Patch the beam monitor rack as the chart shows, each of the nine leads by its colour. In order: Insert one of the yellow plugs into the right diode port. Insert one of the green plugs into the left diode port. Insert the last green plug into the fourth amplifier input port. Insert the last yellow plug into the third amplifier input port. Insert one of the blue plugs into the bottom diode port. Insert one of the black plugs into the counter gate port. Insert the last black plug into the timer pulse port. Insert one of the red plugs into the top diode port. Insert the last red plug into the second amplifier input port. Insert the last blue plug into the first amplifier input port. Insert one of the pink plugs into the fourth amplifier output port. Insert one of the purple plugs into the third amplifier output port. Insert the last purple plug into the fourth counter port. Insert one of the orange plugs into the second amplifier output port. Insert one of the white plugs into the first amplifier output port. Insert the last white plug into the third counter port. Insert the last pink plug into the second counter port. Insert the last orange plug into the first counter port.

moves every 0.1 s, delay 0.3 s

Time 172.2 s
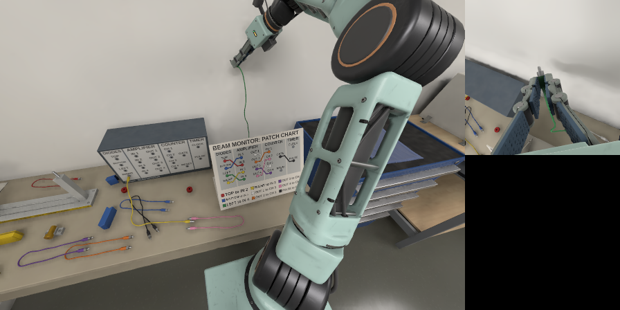C546 R502547428448572547567500574010e545512309 E486546

R474502478494502494500
R470505476494505494500
R466506475493506493500
R464507473492507493500
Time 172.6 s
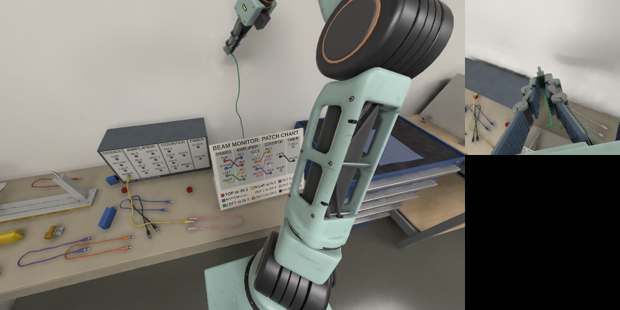C546 R494540421454578543569500572010e538509306 E486546

R463507474491507493500
R464507474492507494500
R465507476492507494500
R468506478492507495500
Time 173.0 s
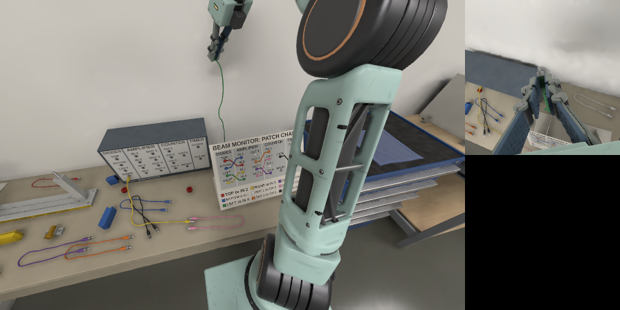C546 R480543410467586539576500565010e529507302 E486546

R471506482493507496500
R476505485494508497500
R480504488495507497500
R483503492496506498500
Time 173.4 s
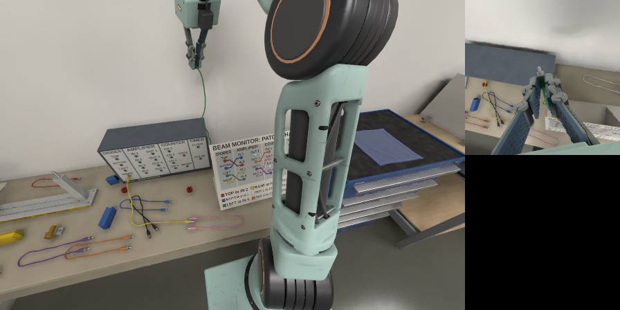C546 R465545399478592531582500557010e521508304 E486546

R486503495497505499500
R490502497498504500500
R494501498
R497501499500501500500
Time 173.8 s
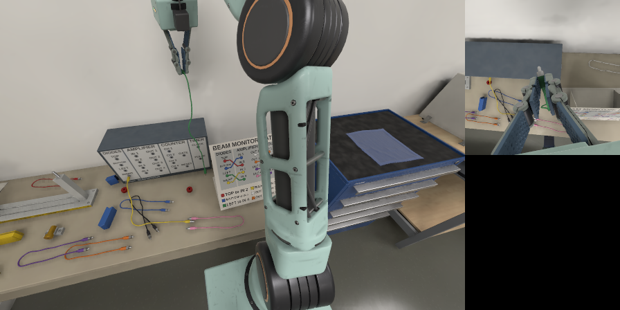C546 R457547395485595527587500549010e516510307 E486546

hold
hold
hold
hold
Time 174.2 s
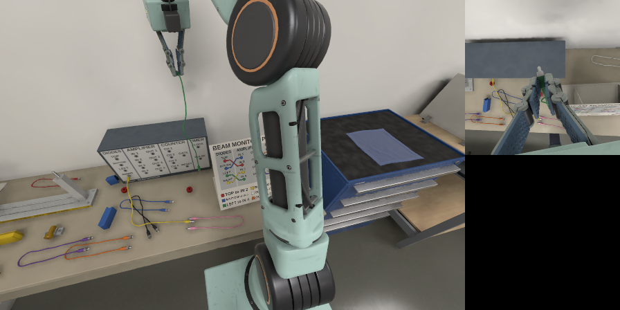C546 R454548394486595526589500545010e513511309 E486546

hold
hold
hold
hold
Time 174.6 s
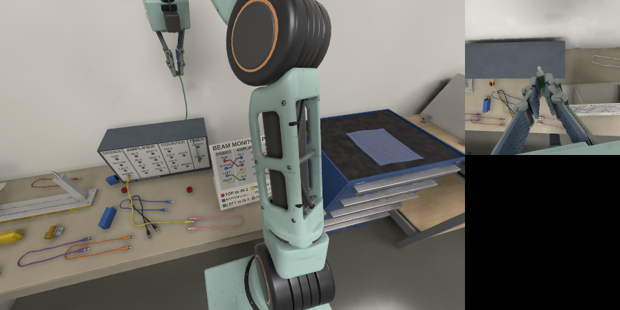C546 R454548394486595527589500545010e513511308 E486546

hold
hold
hold
B499502500
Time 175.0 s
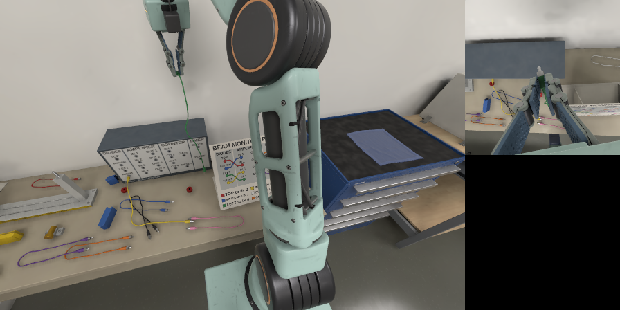C546 R454548394486595527589500545010e513511308 E486546

B495506500
B489513500
R499499498500500499500 B484521500
R499499498 B479527500
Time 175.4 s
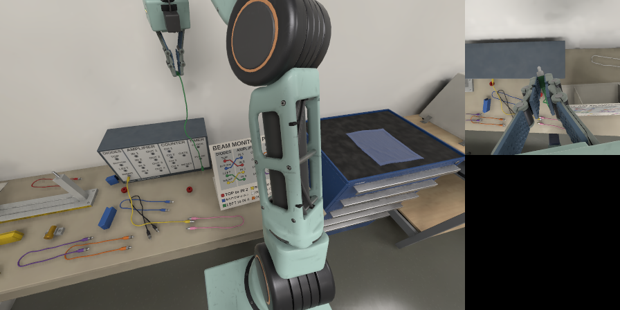C546 R454548394486595526589500545010e513511308 E486546

B476530500
B474533500
B475533500
B477530500
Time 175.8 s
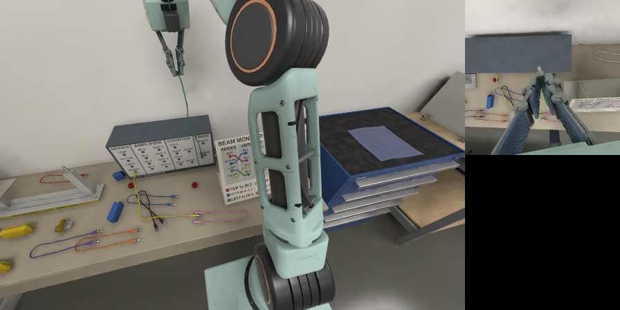C546 R454548394487596526589500545010e512511307 E486546

B479527500
B483522500
B488515500
B494508500
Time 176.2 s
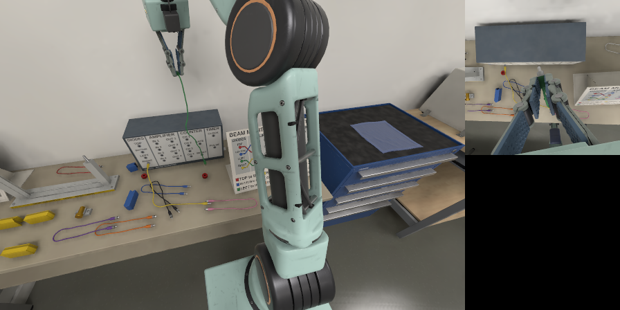C546 R454548394487596526589500545010e512511307 E486546

hold
hold
hold
hold
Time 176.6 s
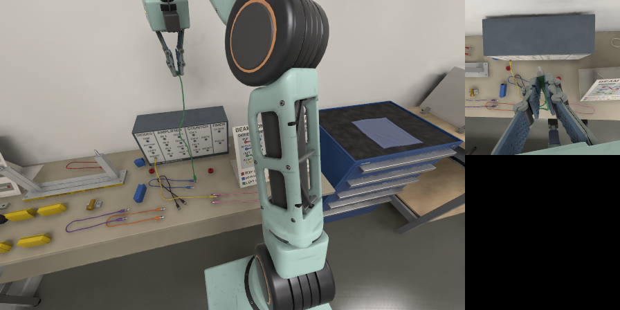C546 R454547394487596527589499545010e513511309 E486546

hold
R500500500
hold
hold
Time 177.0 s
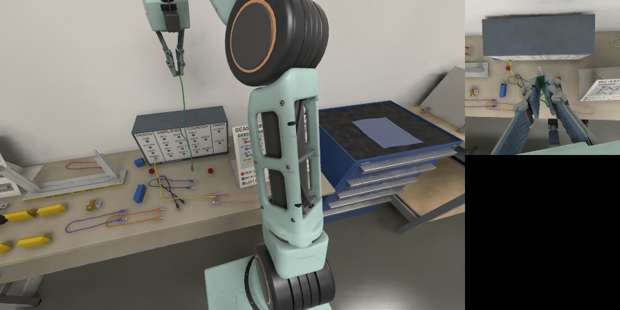C546 R454548394487596526589500545010e513511309 E486546

hold
hold
hold
hold
